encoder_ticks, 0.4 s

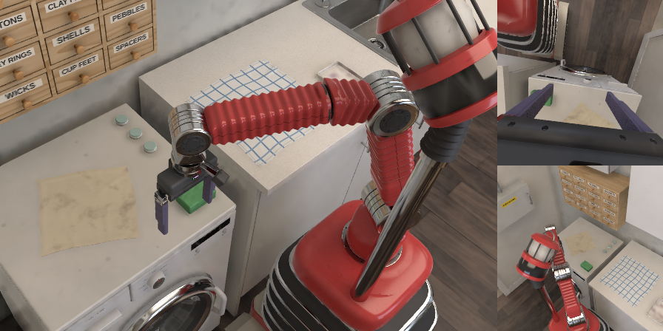R joints -60 14 85 0 81 58, 296 467 1103, 1 1 -100, -3 100 1, 122. Camera -255 931 2120, 42 -50 -76, -69 -72 10
1369,2207,3010,2044,2964,2710,122

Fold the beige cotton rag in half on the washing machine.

1441,2236,3040,2018,2812,2510,94
